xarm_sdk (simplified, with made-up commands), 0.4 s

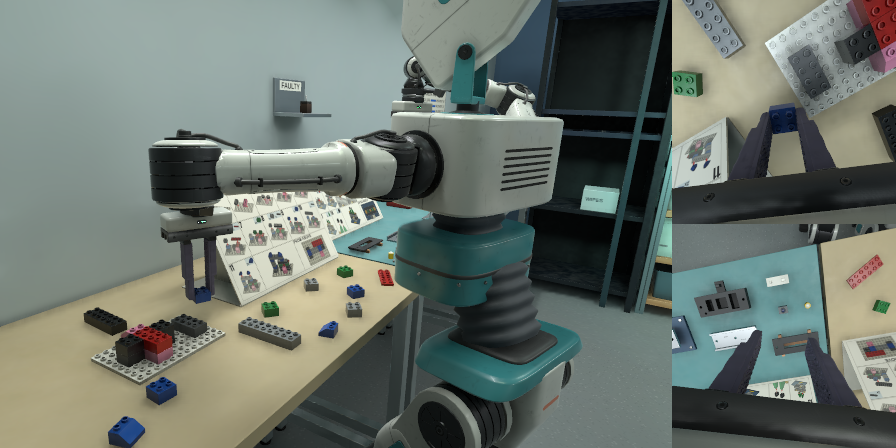R 430 -260 293, 0 0 -100, 0 100 0, 57. L 375 421 63, 1 0 -100, 6 100 0, 30. Base. Camera -449 770 438, 73 -63 -25, -64 -76 4
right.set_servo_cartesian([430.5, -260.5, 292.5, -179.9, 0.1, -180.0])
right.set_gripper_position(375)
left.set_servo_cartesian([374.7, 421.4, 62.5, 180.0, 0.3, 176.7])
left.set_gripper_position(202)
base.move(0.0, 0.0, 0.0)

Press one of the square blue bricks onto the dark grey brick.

right.set_servo_cartesian([430.0, -260.2, 292.7, -179.9, 0.1, -180.0])
left.set_servo_cartesian([329.2, 462.2, 61.3, 179.8, -0.1, 198.6])
left.set_gripper_position(9)
base.move(-0.1, 0.0, 0.0)
